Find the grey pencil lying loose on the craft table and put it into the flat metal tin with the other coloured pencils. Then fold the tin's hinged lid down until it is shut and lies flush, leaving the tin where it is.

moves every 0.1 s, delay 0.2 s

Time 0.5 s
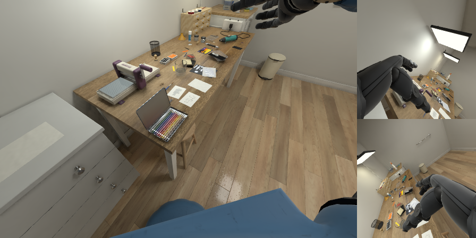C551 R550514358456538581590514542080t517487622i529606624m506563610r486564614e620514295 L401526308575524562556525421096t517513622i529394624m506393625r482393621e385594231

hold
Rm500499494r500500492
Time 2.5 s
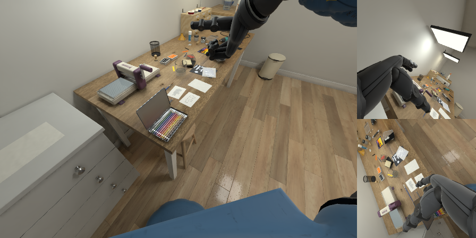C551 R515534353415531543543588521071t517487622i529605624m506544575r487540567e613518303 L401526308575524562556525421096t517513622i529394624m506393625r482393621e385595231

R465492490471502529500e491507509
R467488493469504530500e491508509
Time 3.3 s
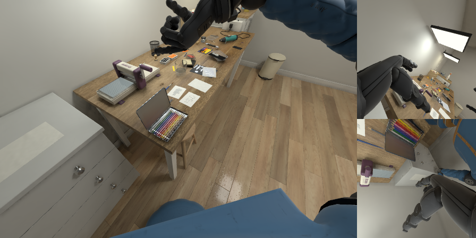C551 R488520354415493553454559434071t517487622i529605624m506544575r487540567e604524310 L401526308575524562556525421096t517513622i529394624m506393625r482393621e385594231

R496481539459515529500e487514509
R502487544458516529500e488515508
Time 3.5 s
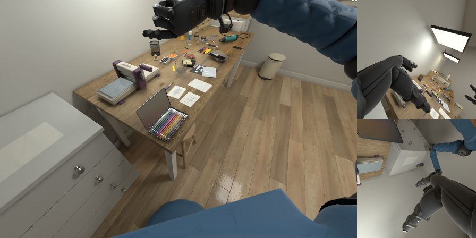C551 R486514361424493564436524427071t517487622i529605624m506544575r487540567e602526312 L401526308575524562556525421096t517513622i529394624m506393625r482393621e385594231

R508495549457517528500e488516508
R512505552457517527500e487517508
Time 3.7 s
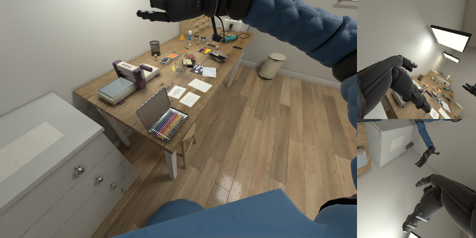C551 R486512372433500574427485434071t517487622i529605624m506544575r487540567e599529314 L401526308575524562556525421096t517513622i529394624m506393625r482393621e385594231

R514514552458518526500
R504519539466517520500
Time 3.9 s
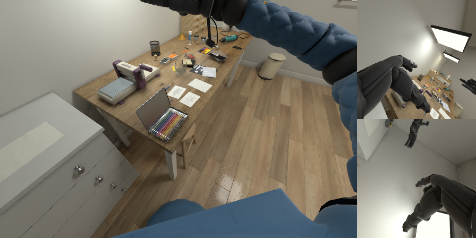C551 R489513384442514580426450455071t517487622i529605624m506544575r487540567e597532315 L401526308575524562556525421096t517513622i529394624m506393625r482393621e385594231

R487524521476515512500e476516510
R477530508480513505500e473517510
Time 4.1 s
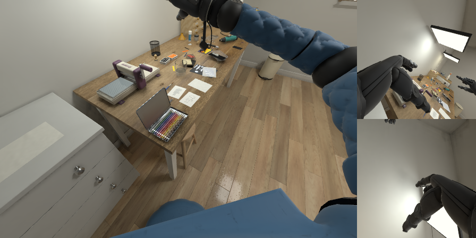C551 R490519394449528581432430481071t517487622i529605624m506544575r487540567e594535316 L401526308575524562556525421096t517513622i529394624m506393625r482393621e385594231

R475537501480512500500e472517509
R476542495479510496500e473516507
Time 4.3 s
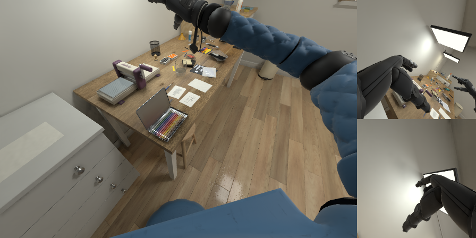C551 R485526396456539581434425500071t517487622i529605624m506544575r487540567e588538319 L401526308575524562556525421096t517513622i529394624m506393625r482393621e385594231

R482544493479508494500e476514505
R496539498479509493500e482509503
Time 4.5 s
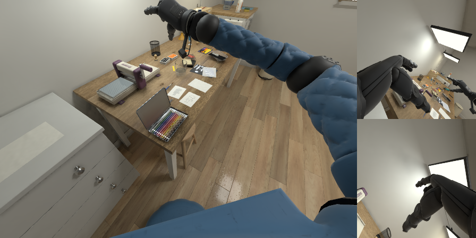C551 R480536396463553576433428518071t517487622i529605624m506544575r487540567e583542320 L401526308575524562556525421096t517513622i529394624m506393625r482393621e385594231

R507535502478510491500e485506502
R510533499478508491500e487503502
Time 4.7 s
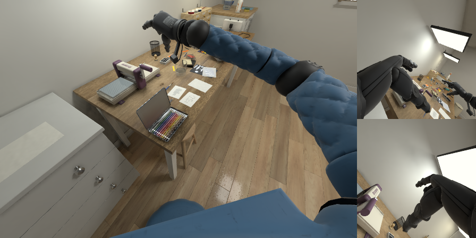C551 R479546395471567568431436533071t517487622i529605624m506544575r487540567e579544321 L401526308575524562556525421096t517513622i529394624m506393625r482393621e386594231

R509532493479505491500e489503502 L501499499
R508529488481503490500e489503501
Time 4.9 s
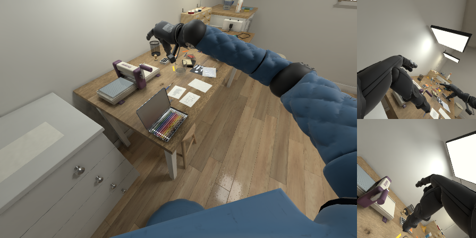C551 R481555395480580557429448548071t517487622i529605624m506544575r487540567e576545321 L401526308575524562556525421096t517513622i529394624m506393625r482393621e385594231

R506526484481501491500e489503501
R507522483482501493500e490502501
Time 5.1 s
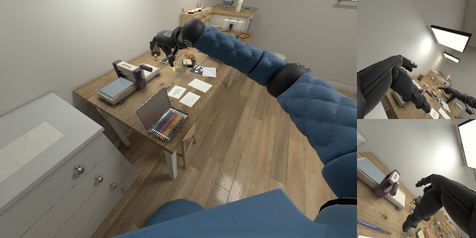C551 R483562392488589545427462557071t517487622i529605624m506544575r487540567e574546321 L401526308575524562556525421096t517513622i529394624m506393625r482393621e386594230

R509521487483502494500e492502501
R512518491483503496500
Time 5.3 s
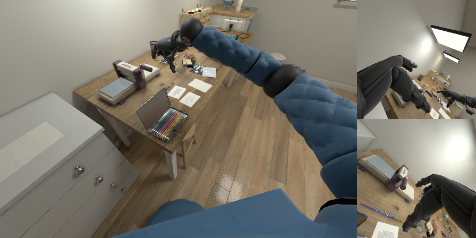C551 R485568388493595532426474562071t517487622i529605624m506544575r487540567e573547322 L401526308575524562556525421096t517513622i529394624m506393625r482393621e386594231

R512515492484503498500
R510511492487503499500
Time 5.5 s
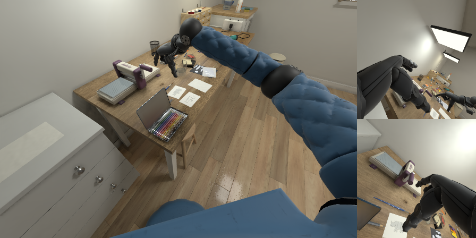C551 R487572385497598519426485566071t517487622i529605624m506544575r487540567e572547322 L401526308575524562556525421096t517513622i529394624m506393625r482393621e386594231

R508508492490503499500
R506506493492502499500
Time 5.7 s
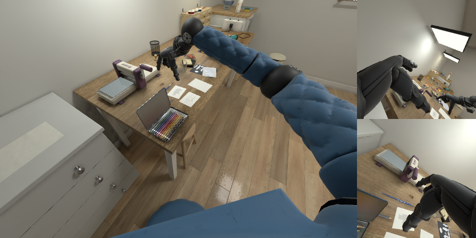C551 R489575383498600509428493569071t517487622i529605624m506544575r487540567e572547322 L401526308575524562556525421096t517513622i529394624m506393625r482393621e385594231

R504504496495501499500
R502501497498500499500
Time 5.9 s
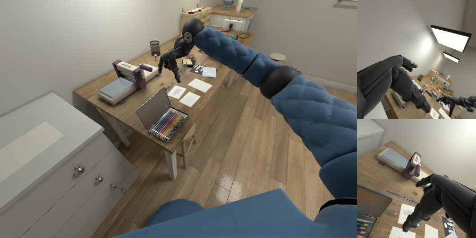C551 R491577382499600502429498570071t517487622i529605624m506544575r487540567e571547322 L401526308575524562556525421096t517513622i529394624m506393625r482393621e385594231

hold
R501498499500500500500
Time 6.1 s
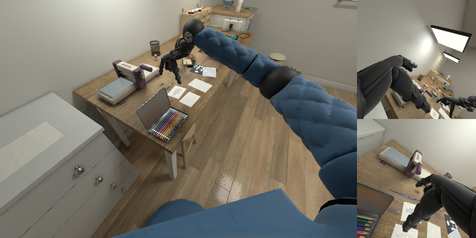C551 R491578381500600500429500571071t517487622i529605624m506544575r487540567e571547322 L401526308575524562556525421096t517513622i529394624m506393625r482393621e385594231

hold
hold
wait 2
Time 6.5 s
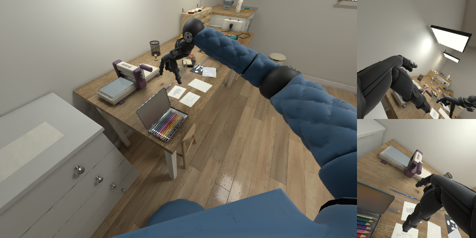C551 R491578381500600500429500570071t517487622i529605624m506544575r487540567e571547322 L401526308575524562556525421096t517513622i529394624m506393625r482393621e385594231

R501498498
R502497498
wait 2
Ri500499501
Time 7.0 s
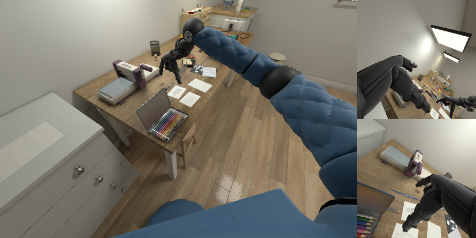C551 R491577381500600500429500571071t517487622i529605624m506544575r487540567e571547322 L401526308575524562556525421096t517513622i529394624m506393625r482393621e385594231

R500503498t500506502i499489502
R500507498t500511502i498483500
